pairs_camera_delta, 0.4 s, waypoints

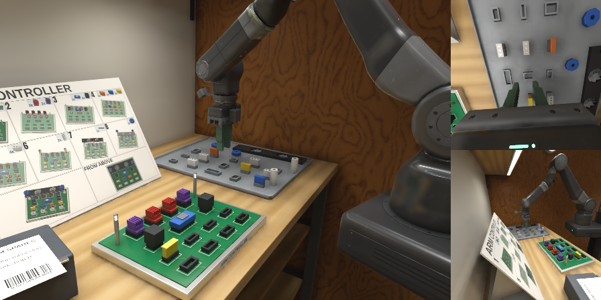R -5 -15 976, -4 95 32, 52 -25 82, 28. Base. Camera 375, 4 -95 -32

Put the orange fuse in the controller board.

position x=-24 y=-22 z=+85 rotation rx=+0.3 ry=+0.0 rz=+0.1 | base forward=+0 left=+0 turn_left=+0.0
